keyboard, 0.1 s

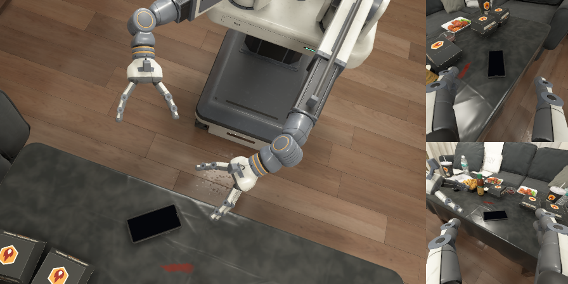R -71 896 451, 11 38 -92, -97 -15 -18, 126, tips 0 -75 145, 12 74 147, -12 74 147. L 102 990 275, -76 57 -30, -29 11 95, 126, tips 0 75 146, 12 -74 146, -12 -74 146. Camera 1692, 11 91 39, 99 -12 0

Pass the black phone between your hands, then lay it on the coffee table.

esc
